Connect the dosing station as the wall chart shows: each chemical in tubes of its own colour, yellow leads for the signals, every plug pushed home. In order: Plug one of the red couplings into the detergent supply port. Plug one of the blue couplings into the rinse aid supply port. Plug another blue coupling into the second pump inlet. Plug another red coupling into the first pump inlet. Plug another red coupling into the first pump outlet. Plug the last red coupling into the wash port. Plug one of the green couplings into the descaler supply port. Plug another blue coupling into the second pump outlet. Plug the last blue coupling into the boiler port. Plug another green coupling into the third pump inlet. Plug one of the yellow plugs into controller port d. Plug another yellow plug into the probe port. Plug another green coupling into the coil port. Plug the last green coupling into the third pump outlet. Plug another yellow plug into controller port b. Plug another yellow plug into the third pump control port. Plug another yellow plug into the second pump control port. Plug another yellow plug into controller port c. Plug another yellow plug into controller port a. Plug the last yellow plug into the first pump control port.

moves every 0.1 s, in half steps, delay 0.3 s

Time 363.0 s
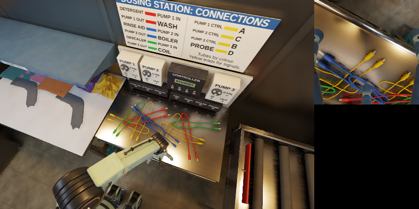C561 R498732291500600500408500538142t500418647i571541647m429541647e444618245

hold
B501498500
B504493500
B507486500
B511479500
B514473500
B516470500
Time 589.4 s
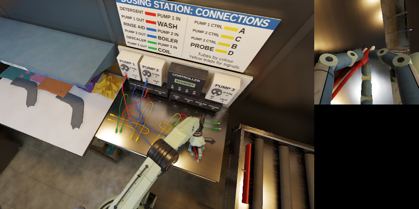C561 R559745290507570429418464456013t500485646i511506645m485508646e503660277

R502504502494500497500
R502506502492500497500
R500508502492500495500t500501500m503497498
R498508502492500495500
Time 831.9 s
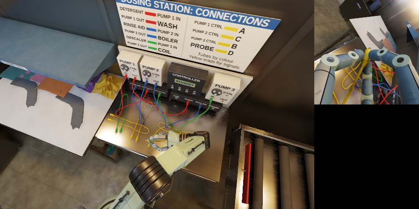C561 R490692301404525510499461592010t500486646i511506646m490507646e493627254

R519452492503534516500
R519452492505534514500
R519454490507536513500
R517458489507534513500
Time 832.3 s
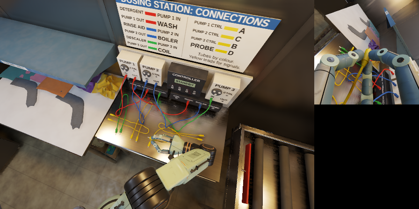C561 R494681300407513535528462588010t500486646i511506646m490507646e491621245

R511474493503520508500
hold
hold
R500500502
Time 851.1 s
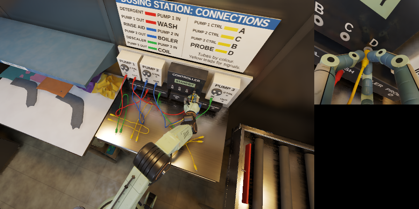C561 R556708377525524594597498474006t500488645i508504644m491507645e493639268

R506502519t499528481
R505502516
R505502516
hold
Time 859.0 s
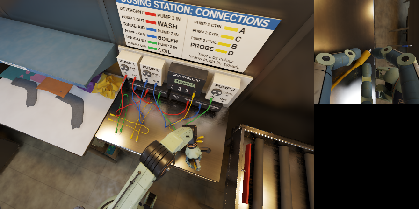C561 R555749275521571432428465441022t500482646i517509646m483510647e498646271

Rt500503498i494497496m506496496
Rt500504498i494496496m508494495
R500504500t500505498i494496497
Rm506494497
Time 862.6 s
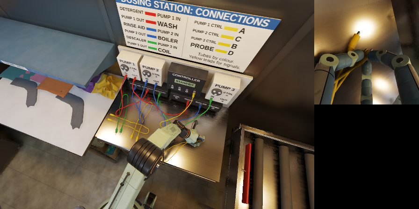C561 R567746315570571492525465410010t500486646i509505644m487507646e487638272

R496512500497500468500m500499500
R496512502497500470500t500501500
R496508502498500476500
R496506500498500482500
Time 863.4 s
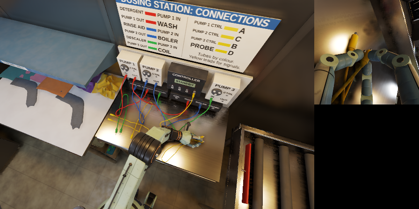C561 R566748314591539489510454412012t500485646i510505645m487508647e486649282

Rt500501499m501498499
hold
Rt500501500i500501501m502498499
Rt500504499i496498499m506496497
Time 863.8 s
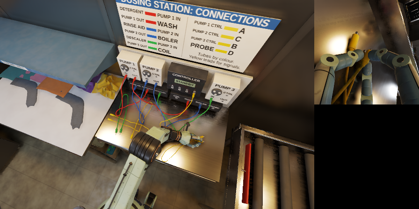C561 R566748314592538490509454412011t500486646i511505645m487508646e486650282

Rt500506498i494497497m508495496
Rt500504498i495498497
Rt500503499i496498499m505496498
Ri496498499
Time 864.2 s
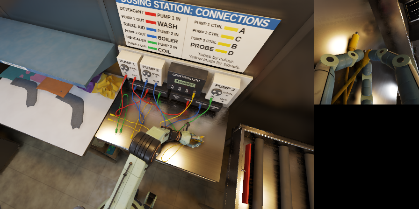C561 R566748314592538490509454412011t500486646i511506645m488508646e486650282

hold
hold
R506492501500500498500
R510482503502500498500
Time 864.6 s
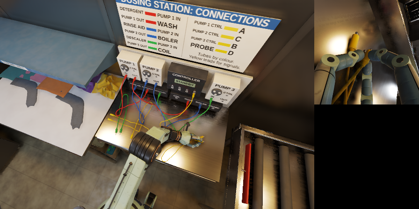C561 R566748314592538490509454412010t500487646i510505646m488507646e486650282

R516474505506500497500
R517472510509496493500
R519476512509486491500
R519482512511478489500
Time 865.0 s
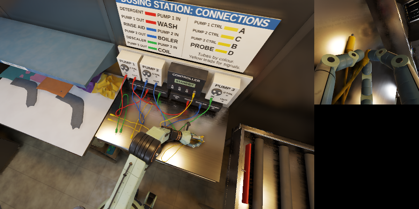C561 R567746315592537490508455411010t500487646i510505646m488507647e486649281

R519486514515474491500
R521486518517472493500t500505498i495498498m506496497
R522488520519470494500
R522490520520470496500i495498497m507496496
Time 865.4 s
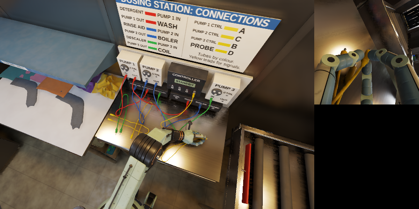C561 R571741317595531501514461409009t500487646i510505646m488507647e487646279

R524492520520472500500t500506498i494497497m508495496
R524492524520470502500i493497496
R524494524520470502500t500506497
R524494524520470504500t500505497i494497497
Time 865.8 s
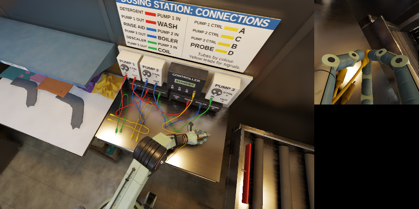C561 R576738322593526525532472409009t500487646i510505646m488507646e492645275

R522496528520470506500i495497497m507495496
R520498528517470508500
R520498530517470510500i494497497m508495496
R520498530515468509500
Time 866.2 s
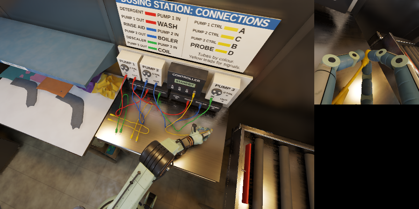C561 R581736328585522548551486415009t500487646i509505646m488507647e498646271

R520500530513468509500m508494496
R520500528511468509500
R518500530509466509500
R515502531505466508500
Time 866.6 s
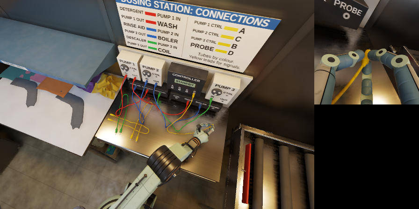C561 R585736336570519568570500428009t500487646i510505646m489507646e505649267

R515502533503464508500
R515500531499464508500
R513500531496464506500
R511500533494466503500
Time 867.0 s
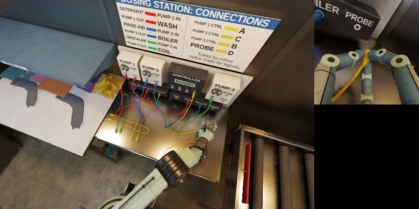C561 R588736343550519584584510447009t500487646i510505646m489507647e512654263

R511500531490468501500
R510500529486472499500
R508500525488478497500
R506498525490484495500t500504499i497498498m505496497
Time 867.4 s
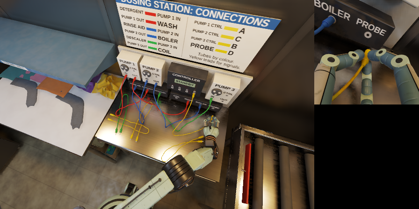C561 R590737350526523594595513470008t500487646i510505645m489507646e519662261

R508500527497490494500
R506502527503496494500
R503500516502498496500t500504498i496499498
hold
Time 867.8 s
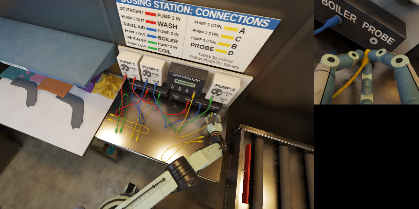C561 R591737356510531594599509486009t500487646i510505645m489507646e522669261

Ri497499499m504497498
R500500500
R500500500502502498500m505496497
R502500504506506497500i496498498
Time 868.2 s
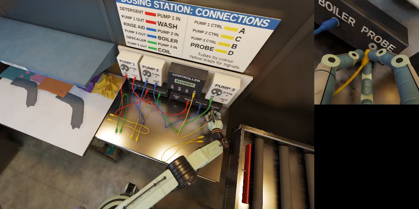C561 R592737360509530595599506489009t500487646i510505645m489507647e522673262

R503500506510508497500
R502500504508506499500
hold
R500500500
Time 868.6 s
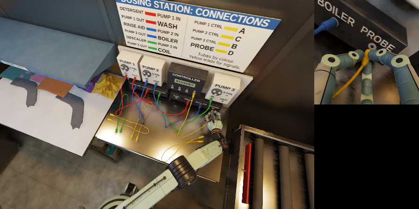C561 R592737360511528595599505487009t500487646i510505646m489507647e522673262

hold
hold
R500500502
R502498504
R502498504
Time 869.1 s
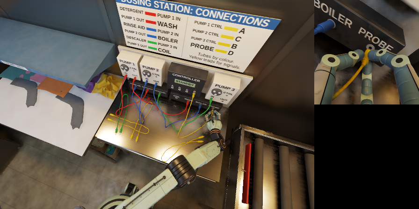C561 R593737361514524596599505485009t500487646i510505646m489507646e522673263

R502500504
hold
R502500502
R504500504
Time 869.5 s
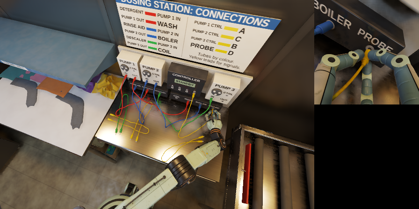C561 R593736361514524596599505485009t500487646i510505646m489507646e522674263

hold
R502502504
Rt500505498i496498498m506495497
Rt500506497m507495496
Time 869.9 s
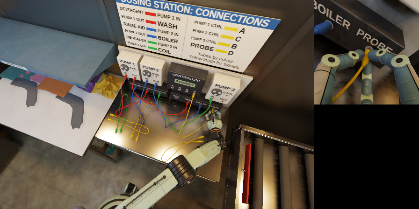C561 R593736362514524596599505485009t500487646i510505645m489507646e522675263

Ri495497497
Rt500509495i491495495m511492493
R500500502502502498500t500518490i480488486m522486484
Rt500528481i469482473m533480470
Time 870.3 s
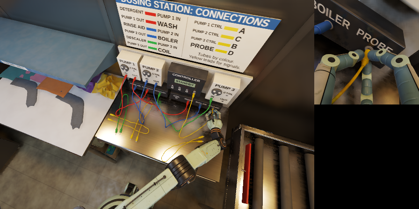C561 R593737362514524596599505485008t500487646i510505645m489507646e522675263

R500500502502502500500t500527482i470483474
R500500502502502500500t500521487i477487482m526483479
R500502504i478487483m525483480
hold
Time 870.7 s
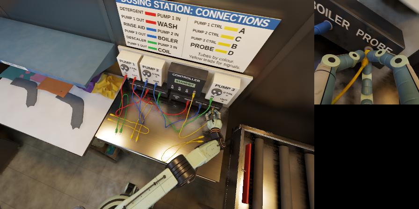C561 R593736362515523596599505484006t500488645i508504644m490507646e522675263

R501500506t500524485i474485479m529482476
R503500510t500526482i471484475m532480471
R503500514t500529479i469482471m534478467
R505500514
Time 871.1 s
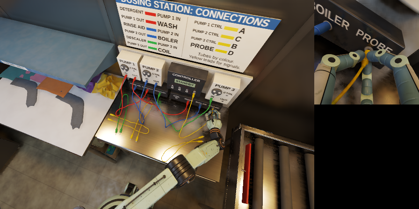C561 R593737362516522596598505483006t500488645i508504644m490507646e521675264

R505502516t500528480
R504502518i470483472
R504502518
R505502516
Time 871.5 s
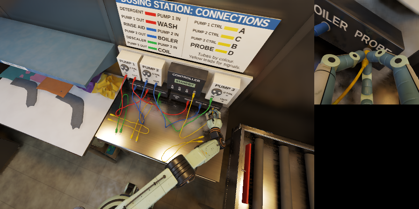C561 R594736363516523596598505483005t500489645i508504644m490506645e522676264

Ri469483470m535480468
hold
hold
R501502510t500524485i474486478m530483476
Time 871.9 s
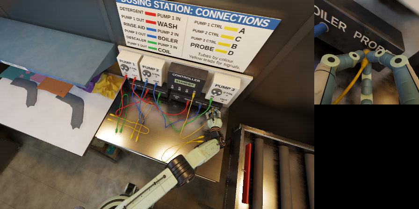C561 R594736364515523596598505483005t500488645i507503644m489506645e522678264

R499502506t500518489i480489485m524486483
R498502502t500512494i487493492m517490490
R498502500t500510496i490495495m513492493
R498500498t500508497i492496496m510493494
R498500498t500507497i494497497m508494495
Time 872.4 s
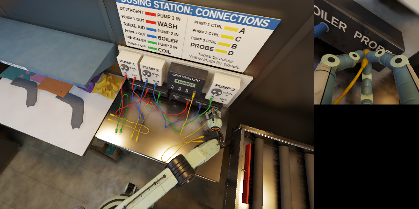C561 R594736364516523596598505483006t500488645i508504644m490506645e522677264

Rt500505498i496498498m506496497
R498500498t500503499i498499499m504497498
hold
Ri498499499m503497498
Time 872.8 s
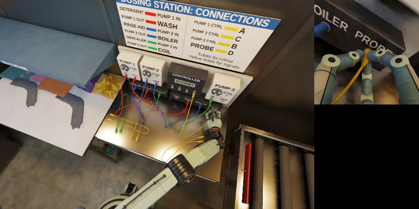C561 R594737364516523596598505483008t500487646i509504645m489507646e522676264

Rt500502499
R501494494t500501500i499500500m501499500
R503488488500502500500t500499500i501500500m499500500
R504482480500504500500t500497500i503502500m498501500
R504476472498504502500t500495499i505503500m496502499
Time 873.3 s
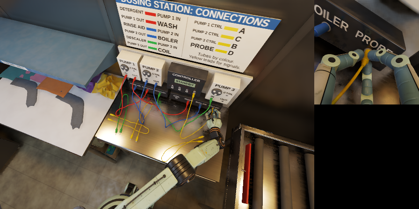C561 R594737364516523596598505483009t500487647i510505645m488508647e521676264

R498466458496504506500t500494499i506504500m495503499
R490460447494508505500t500496500i505503501m496502500
R488462453489510493500i504503501
R485472465482512480500
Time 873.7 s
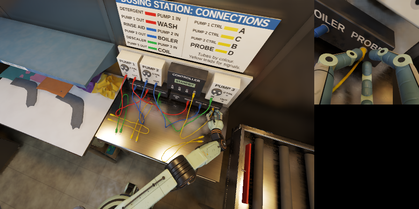C561 R594732358518524596598506480017t500482647i513507645m485509647e521670262

R480476470476510476500
R478474472474510474500
R476474472474508474500
R474476474472506474500
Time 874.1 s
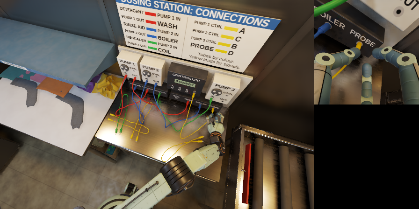C561 R592725349528531591596496472025t500479647i517510646m482511647e516654258

R470474473472504474500
R468474473472502476500
R462472475472500478500
R458470474470498477500
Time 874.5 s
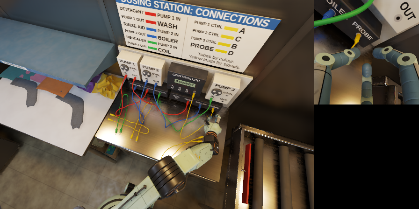C561 R587720342540541582591470471025t500479647i517510646m482511647e506639256

R454470472470496477500
R452472474470494479500
R450472476470492479500
R446472477469490481500
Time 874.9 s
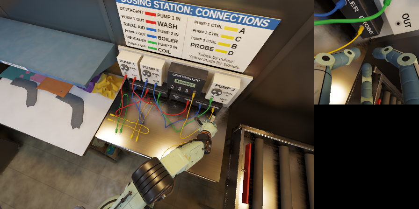C561 R578714336548550572583449480025t500479647i517510646m482511647e495628253

R440472479469488483500
R437474481469486483500
R435478480469486483500
R431480482469484485500
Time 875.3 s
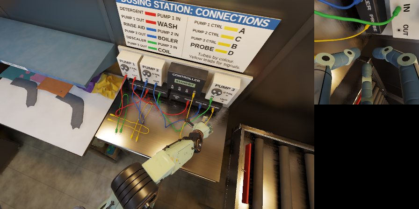C561 R567707330552558563575434499025t500479647i517510646m482511647e483618248

R427480488469482485500
R426484492471480485500
R424488492471478485500
R426492492473478488500
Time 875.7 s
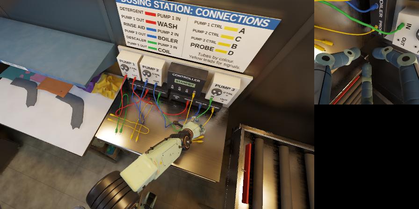C561 R553702326552565555565428523025t500479647i517510646m482511647e471611242

R426492496475478488500
R426494500475476488500
R428494500473476490500
R430494500475474492500
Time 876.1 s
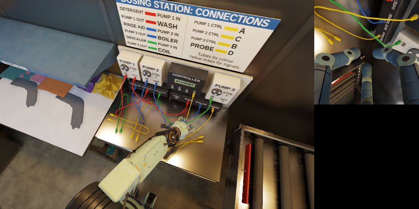C561 R536699323551570550551429548025t500479647i517510646m482511647e461607235

R430498500475474492500
R430500502475474492500
R431502506476472494500
R431502508476470496500
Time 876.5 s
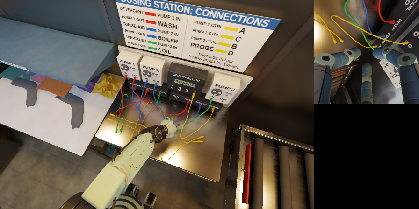C561 R521697323548575545534437570025t500479647i517510646m482511647e456605230

R435506508476472496500
R441506509478474496500
R465504507486484499500
R490502503
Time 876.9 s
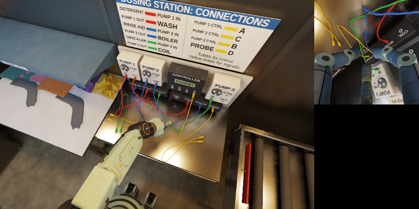C561 R505698324544580540514450585025t500479647i517510646m482511647e453605227

hold
hold
R474502498490486499500
R448506500480472498500
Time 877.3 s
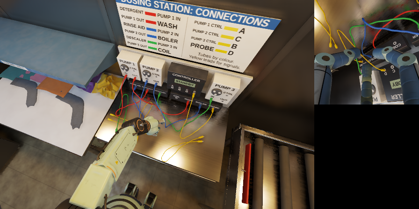C561 R499699325541583538505457590025t500479647i517510646m482511647e453605228

R438508503476470498500
R441510507476472498500
R445512507476470500500
R445512505476470500500
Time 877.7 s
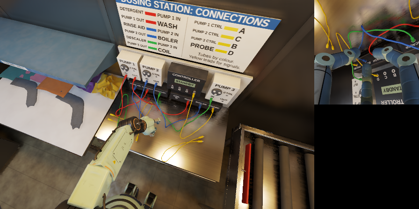C561 R491700325537586535492466594025t500479647i517510646m482511647e453605228

R445514505476470500500
R447516506476472500500
R449518508476472502500
R451518510476472502500
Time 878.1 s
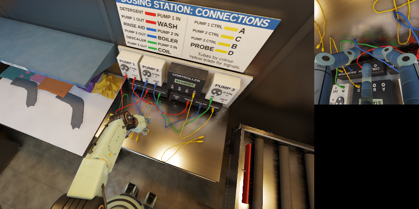C561 R479702326531591526471483594025t500479647i517510646m482511647e453606232

R453520510476470502500
R455520508478470504500
R455518508477472506500
R455520510476472504500
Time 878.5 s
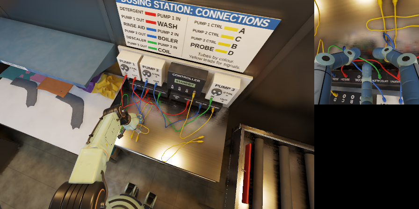C561 R467706327527595515451500587025t500479647i517510646m482511647e452607239

R457522512475472506500
R457524510475472508500
R461524509475472508500
R463524509477474508500
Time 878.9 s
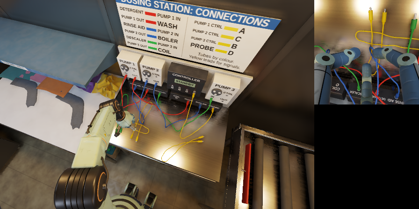C561 R457711329522598502433513573025t500479647i517510646m482511647e450611248

R463524509477474510500
R463526507475474512500
R467526507477474512500
R471528510477474514500
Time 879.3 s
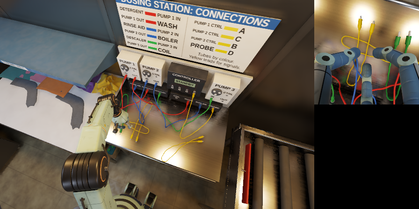C561 R448716331517598488418520554025t500479647i517510646m482511647e448616259

R473528510477476516500
R473530508476476518500
R477530508478476518500
R481528508478478520500
